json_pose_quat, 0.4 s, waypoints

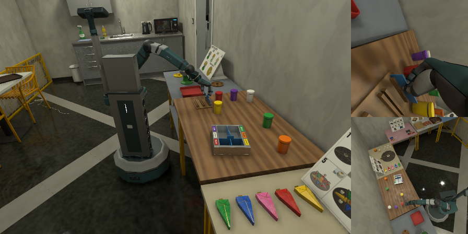R -133 -647 51, -44 -12 -89, 27 -96 0, 0, tips 15 37 124, 21 52 125, 4 52 125. Base. Camera -1548 -627 691, 86 14 -50, 13 -99 -6
{"arm": {"position": [-0.133, -0.647, 0.051], "rotation": [0.033, 0.963, 0.131, -0.234], "gripper": 0.000, "thumb": [0.015, 0.037, 0.124], "index": [0.021, 0.052, 0.125], "middle": [0.004, 0.052, 0.125]}, "base": [0.000, 0.000, 0.000]}

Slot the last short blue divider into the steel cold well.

{"arm": {"position": [-0.133, -0.648, 0.061], "rotation": [0.032, 0.963, 0.131, -0.234], "thumb": [0.016, 0.047, 0.121], "index": [0.021, 0.046, 0.123], "middle": [0.005, 0.049, 0.124]}, "base": [0.000, 0.000, 0.001]}
